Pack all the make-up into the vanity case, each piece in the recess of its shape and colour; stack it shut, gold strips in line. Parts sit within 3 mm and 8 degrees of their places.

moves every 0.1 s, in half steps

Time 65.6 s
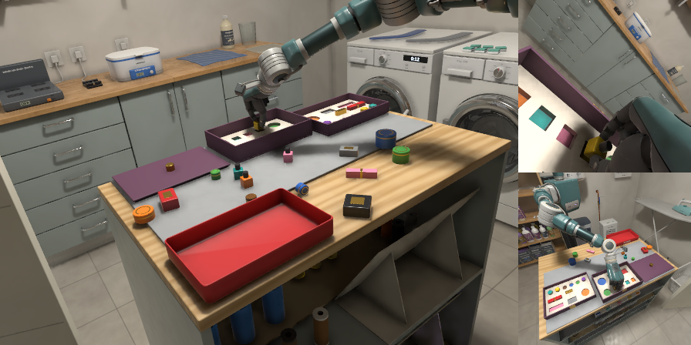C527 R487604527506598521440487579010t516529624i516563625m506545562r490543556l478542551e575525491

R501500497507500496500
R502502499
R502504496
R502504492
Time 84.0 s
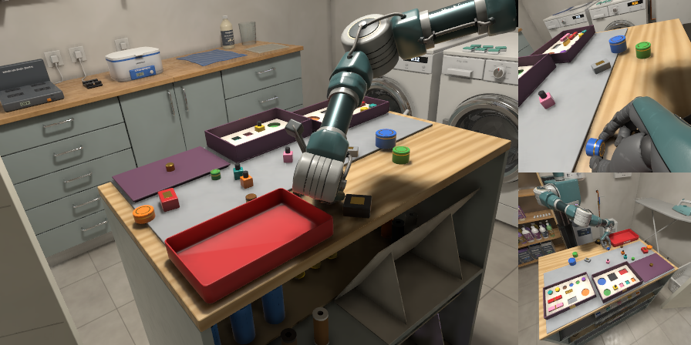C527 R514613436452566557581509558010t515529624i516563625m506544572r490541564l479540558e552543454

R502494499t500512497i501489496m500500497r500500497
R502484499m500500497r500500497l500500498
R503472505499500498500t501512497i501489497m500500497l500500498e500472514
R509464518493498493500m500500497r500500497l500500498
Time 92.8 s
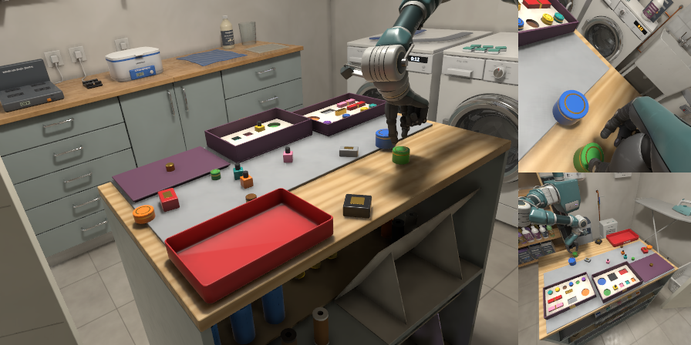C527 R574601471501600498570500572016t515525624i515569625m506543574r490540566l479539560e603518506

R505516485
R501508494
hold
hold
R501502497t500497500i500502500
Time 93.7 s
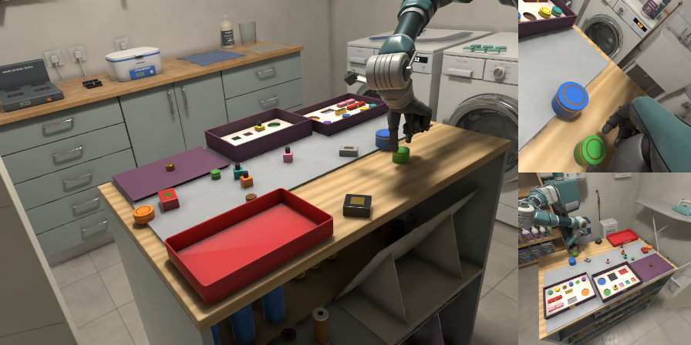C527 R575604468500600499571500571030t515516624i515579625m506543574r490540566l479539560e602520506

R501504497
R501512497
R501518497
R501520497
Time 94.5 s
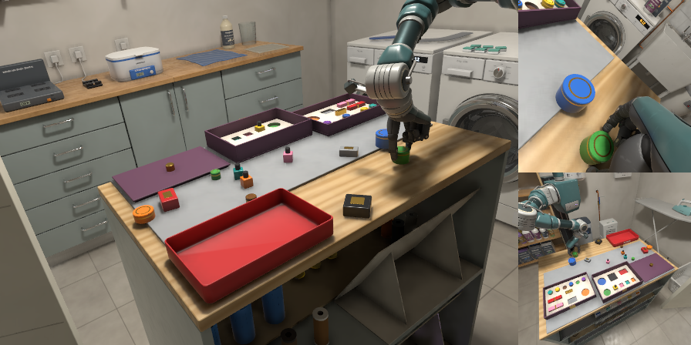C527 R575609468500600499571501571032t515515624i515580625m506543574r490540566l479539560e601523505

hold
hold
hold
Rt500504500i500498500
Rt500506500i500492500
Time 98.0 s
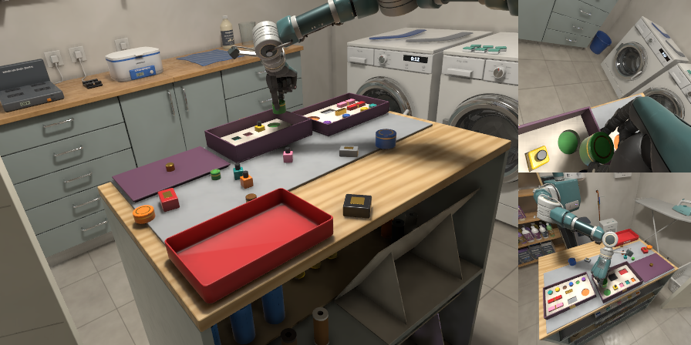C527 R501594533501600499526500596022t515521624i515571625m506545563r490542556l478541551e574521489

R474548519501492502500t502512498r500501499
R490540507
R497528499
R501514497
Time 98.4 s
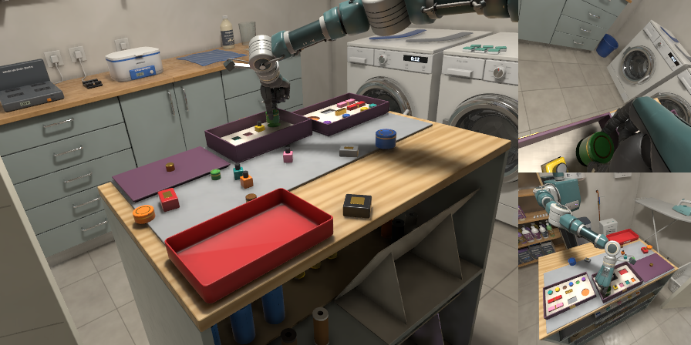C527 R498602536500600499523501597022t516521624i515571625m506545563r490543556l478541551e569529484

R502504496
hold
hold
R505502497504500509500
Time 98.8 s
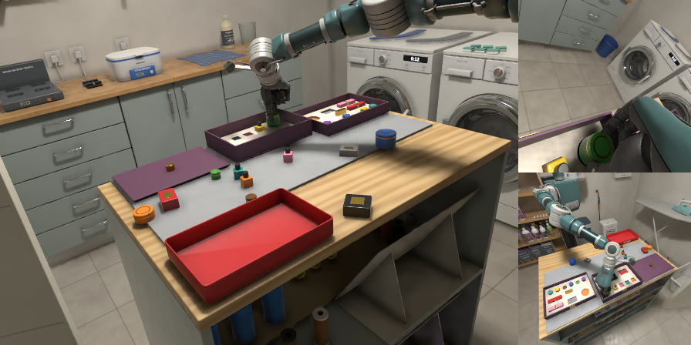C527 R497603536500600500523500597022t516521624i515571625m506545563r490543556l478541551e569529484

R506504498505498516500
R509506499
R506504498500500504500
R504506495
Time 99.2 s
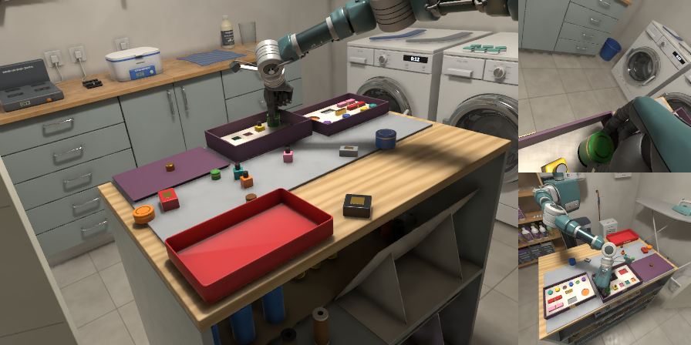C527 R498604536493600502522500597022t516521624i515571625m506545563r490543556l478541551e573528489

R506502494
R504500495498500497500
R502498499497500492500
R496502498496500491500
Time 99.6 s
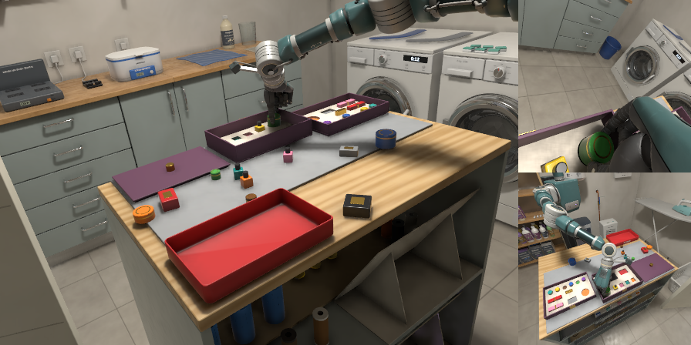C527 R498605536495600500523501597022t516521624i515570625m506545563r490543556l478541551e572529488

R496502498497500492500
R501504497
R502508496499500498500
hold
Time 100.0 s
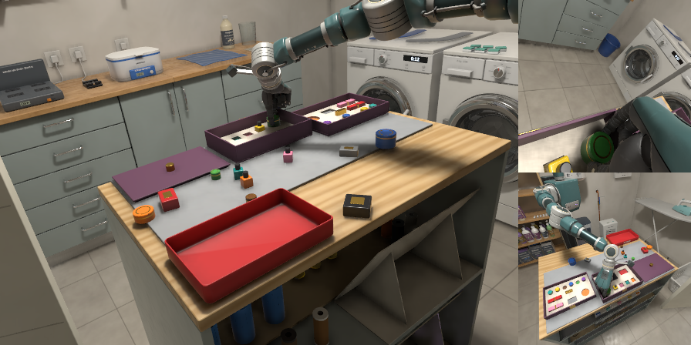C527 R498606536499600499523501597022t516521624i515570625m506545563r490543556l478541551e569531484

hold
hold
Rt500509498i500492498
R502498496t500503500i500497500
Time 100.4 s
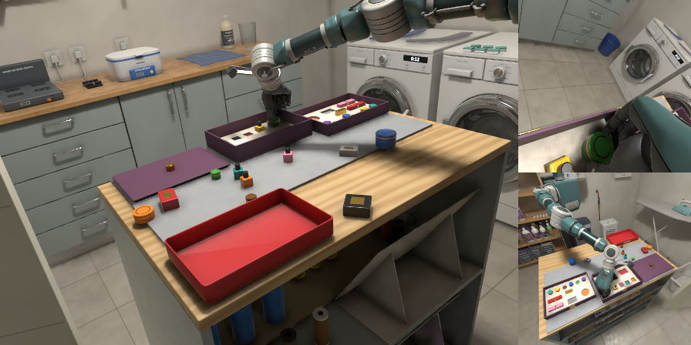C527 R498607536499600499523502597022t516521624i515571625m506545563r490543556l478541551e568532484

Rt500499500i500501500
Rt500499500i501501500
Rt500498500i500502500
Rt500498500i500502500
Rt500497500i500503500
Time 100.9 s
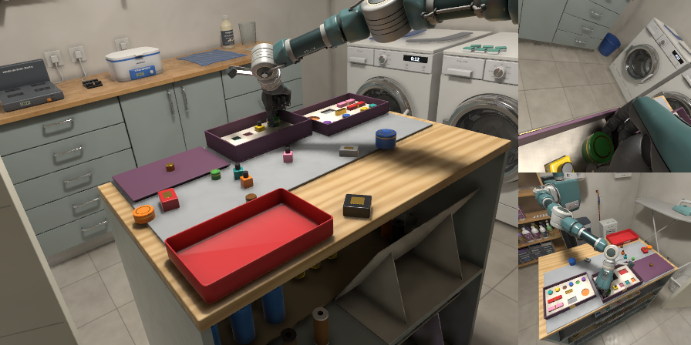C527 R498607536499600499523502597026t516518625i515574625m506545563r490543556l478541551e568532484

Rt500498500m500499503r500498502l500499502
Ri500502500m500498507r500499503l500499503
Rm500498507r500498507l501498506
Rm500499507l500500504
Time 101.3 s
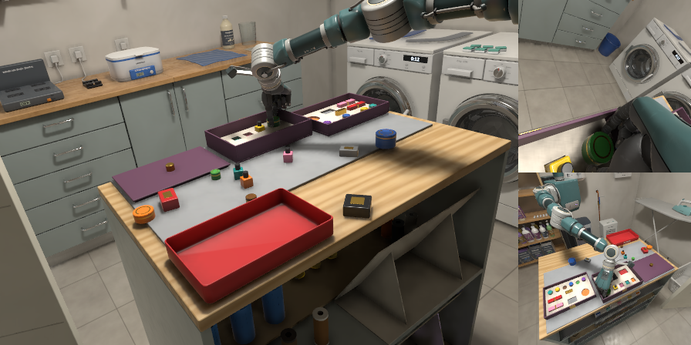C527 R498607536499600499523502597028t515517625i515576625m506543569r490541561l479540555e568532484

R503498493m500500505r500499503l500499502
R503496493r500500502l500500502
R503488493r500500502
R504476495m500500501
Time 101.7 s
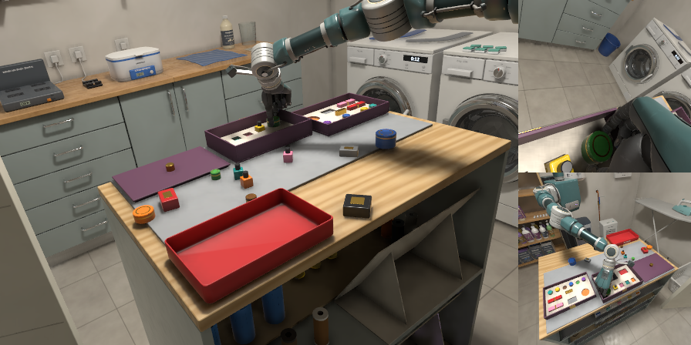C527 R498606536499600499523502597028t515517625i515576625m506543573r490540564l478539557e569531484

R504456495500496500500r500500502l500500502
R508442490500490500500r500500502
R518440476500480500500
R532450461500470500500l501500501
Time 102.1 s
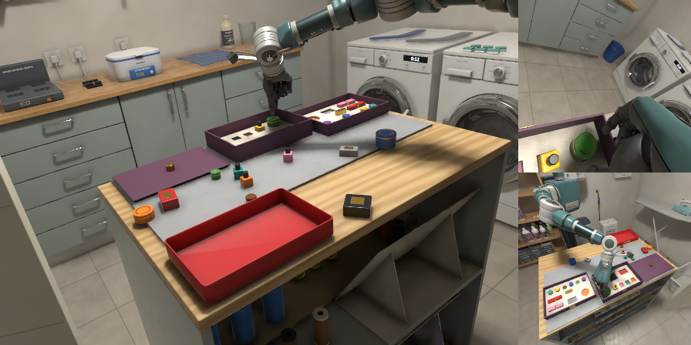C527 R500595533499600499513501599028t515517625i515576625m506543574r490540566l478539559e575522490

R541462450500462500500
R545476445500460500500
R546486442499460498500
R546492442499460498500
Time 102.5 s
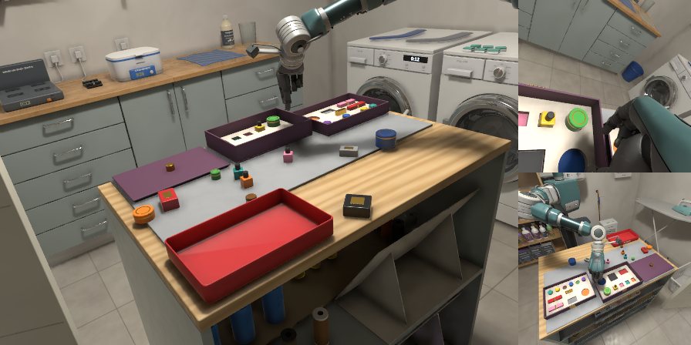C527 R509590522499600499485501599028t515517625i515576625m506543574r490540566l479539560e591512500

R546494442500460500500
R546496442500460500500e562484522
R546498442499460498500e557488518
R544502443499460498500e555490515
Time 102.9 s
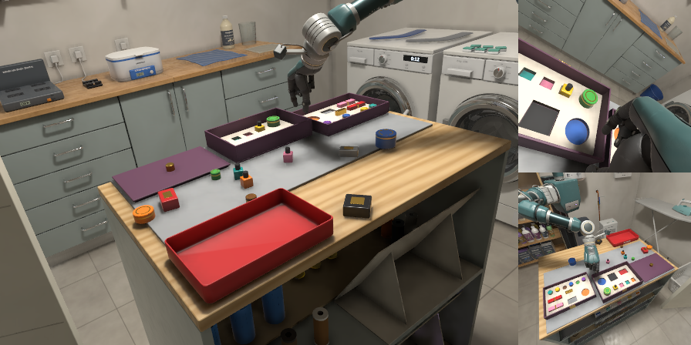C527 R519590511500600499457501590028t515517625i515576625m506543574r490540566l479539560e604509505

R544506443500460500500e557504515
R546508442500460500500e567524519
R546508442500462500500e566528517
R547510444500462500500e560518511
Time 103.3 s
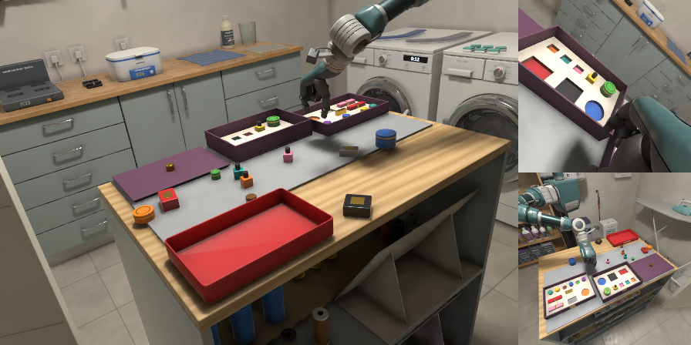C527 R528591500499600500434500575028t515517625i515576625m506543574r490540566l479539560e617512509

R544512443500460500500
R544516443499460498500
R544518443499460498500e553524504
R545520445500460500500e553532501
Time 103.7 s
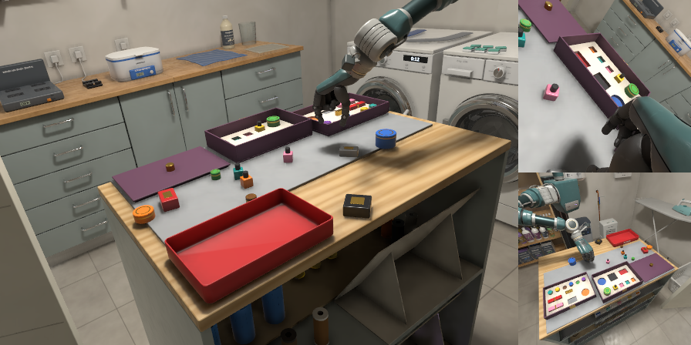C527 R536594490500600500417500556028t515517625i515576625m506543574r490540566l479539560e627515510

R543522448500462500500
R538524452500466500500
R531526459500472500500e533526500
R523528469500478500500e526526500
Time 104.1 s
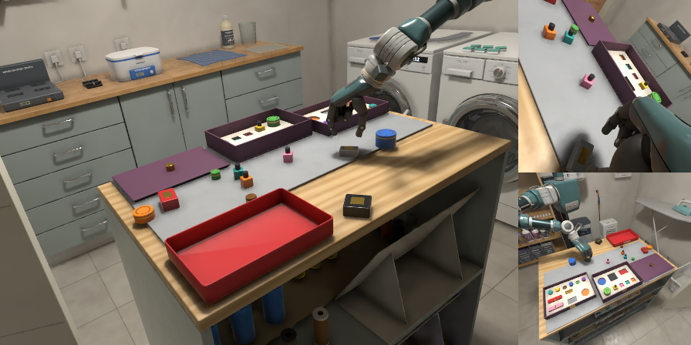C527 R545599480500600500405500533028t515517625i515576625m506543574r490540566l479539560e635520510

R515526483500486500500
R506522491
R501514497
hold
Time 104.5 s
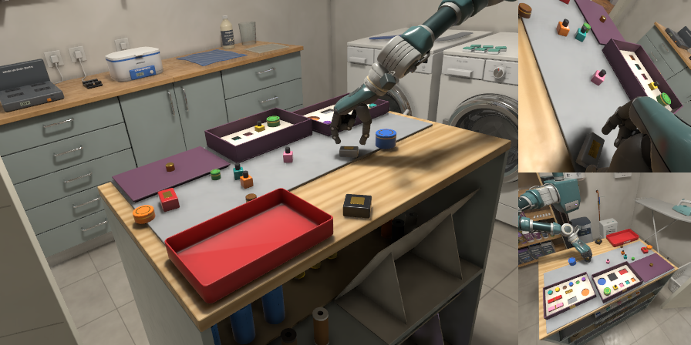C527 R546604479500600500404500528028t515517625i515576625m506543574r490540566l479539560e636522510

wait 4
R500498500
hold
hold
hold
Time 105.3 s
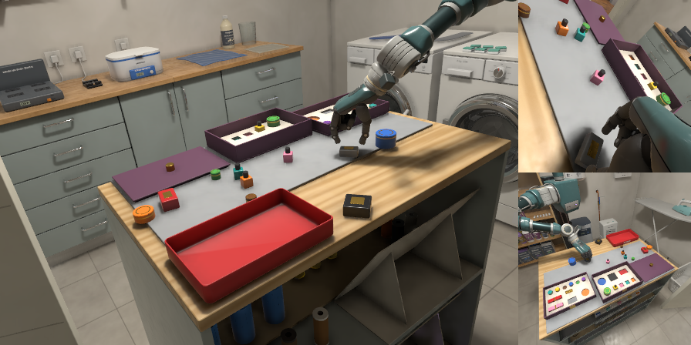C527 R546603479500600500404500529028t515517625i515576625m506543574r490540566l479539560e636522510

R501504497500498500500t500495500i500506500
R499510498500494500500
R499518498
R501520497
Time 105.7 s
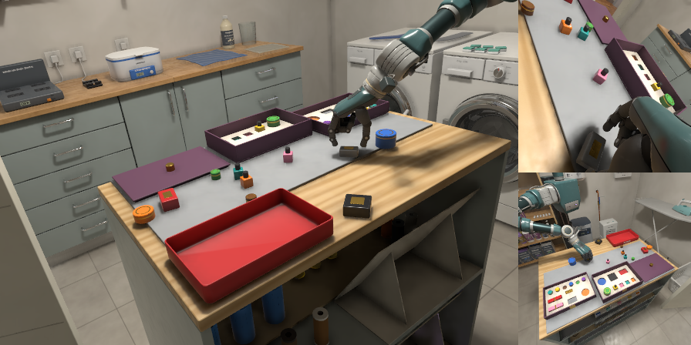C527 R545606479500600500403500526035t515512625i515582625m506543574r490540566l479539560e636523510

R502520496500498500500
R501516497
R501512497e502512499
R501508497e503516498
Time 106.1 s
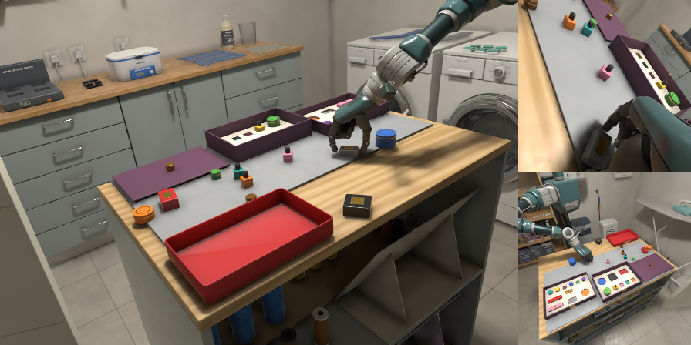C527 R545609479500600500403500525036t515512625i515582625m506543574r490540566l479539560e635525510

hold
R501500497
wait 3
Rt500504500i500497500
Rt500506500i500492500
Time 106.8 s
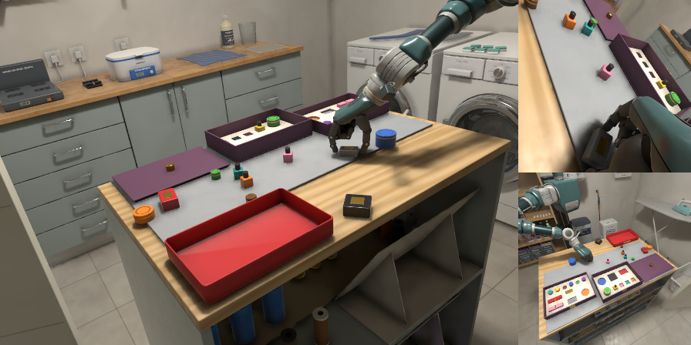C527 R545610479500600500403500525033t515514625i515581625m506543574r490540566l479539560e636526510

Rt500506500i500490500
Rt500504500i500495500
Rt500499500i500499500
Rt500504499i500496499r500500499l500500499
Rt500509499i501491499m500500497r500500497l500500497
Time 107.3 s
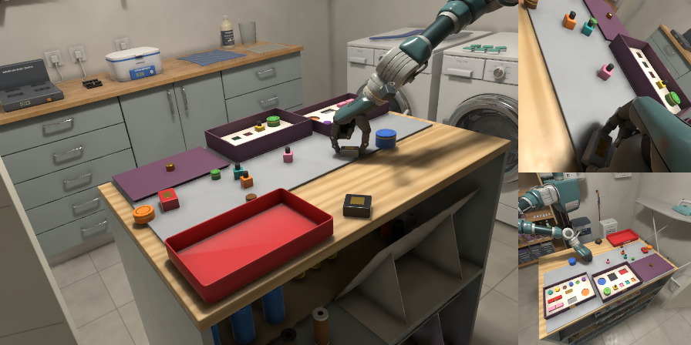C527 R545610479500600500403500525028t515516625i515575625m506543574r490540566l479539560e636526510

Rt500512498i501489498
R501498497m500500497r500500497
R501488497t501512498i501488498m500500497r500500497l501500498
R501478497500502500500m500500497l501501498
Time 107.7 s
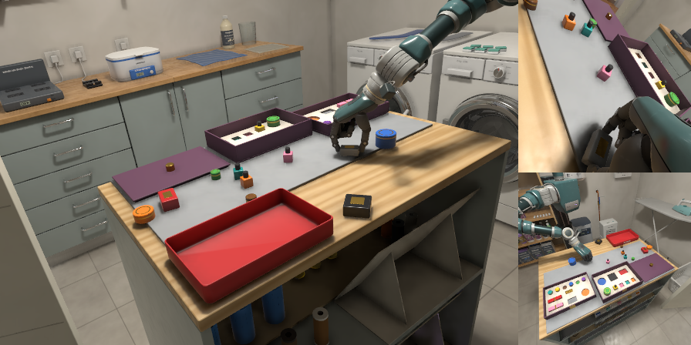C527 R545608479500600500403500525026t515518624i515574625m506543570r491540562l479540556e636526510

R499470503500508500500m500500497r500500497l501501498
R500466512500516500500m500500497r500500497l500500498
R499468524500526500500
R498472534500534500500m500500497r499501497l500500498
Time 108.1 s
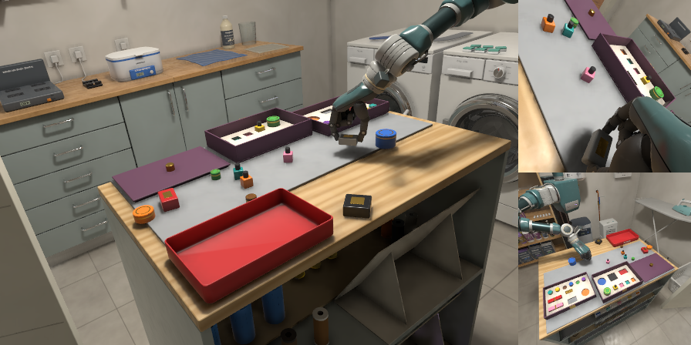C527 R545602483500600499408500538025t515518624i515574625m506543566r491540559l479540554e638524510

R498478542500538500500
R499480543500540500500
R499484543500540500500m500501498r500501499l500501499
R498484544502540499500
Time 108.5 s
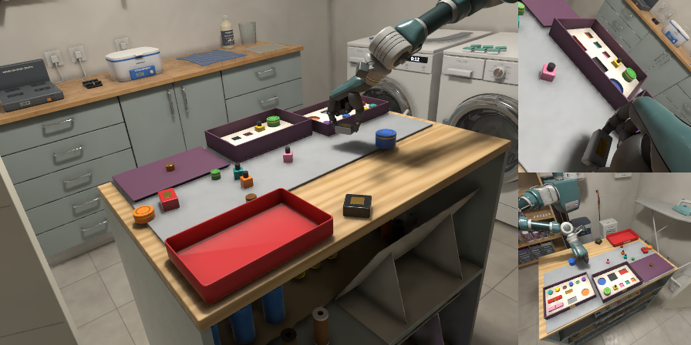C527 R545599492499600499422500562026t515518624i515574625m506544564r490541557l478541552e637524510

R498488544502538499500
R499488546503538501500m500501499r500501499l500501499
R500490545501540502500
R498490544500540500500e481494503
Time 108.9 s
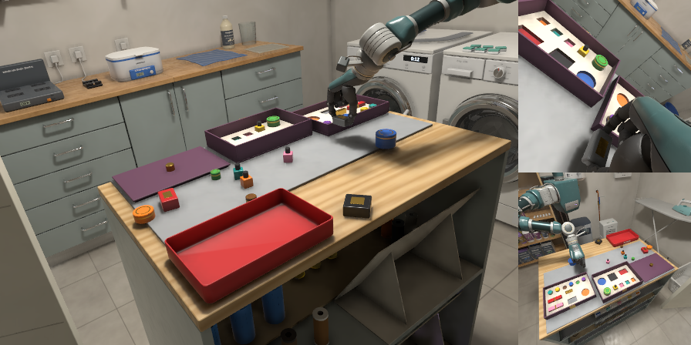C527 R544597502499600499442500582026t515518624i515574625m506545562r490542556l478542551e635523510

R498492544500540500500e477494501
R498494544502538499500e477496501
R499494546502538499500e477498501
R499494546500540500500e477500501
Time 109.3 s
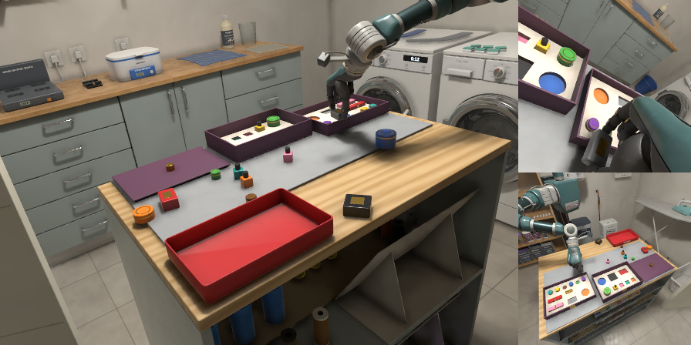C527 R543596512500600500467500594026t515518624i515574625m506545562r490542556l478542551e630522510

R498496544500540500500e476500499
R499498543500538500500e474502500
R498496544503538501500e473500498
R500498545503540501500
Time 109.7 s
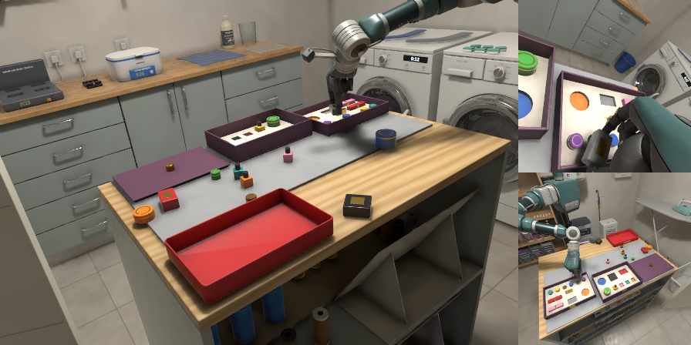C527 R543595522499600500495500600026t515518624i515574625m506545562r490542556l478542551e625522510

R499498546502540499500
R499498546500540500500
R498498544500538500500
R500500545500538500500
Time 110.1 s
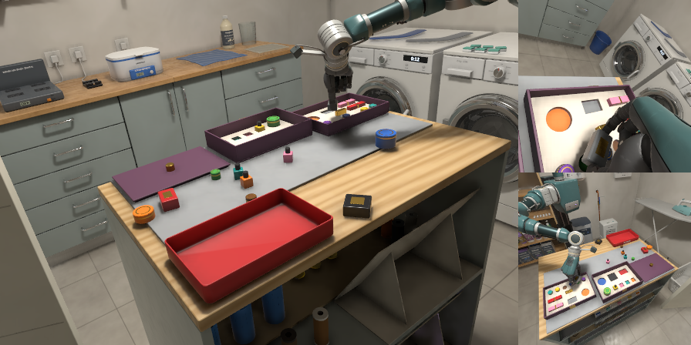C527 R542596532500600499523501597026t515518624i515574625m506545562r490542556l478542551e618523510

R500498545500538500500
R499498546502540499500
R498500544502540499500
R498504544503540501500
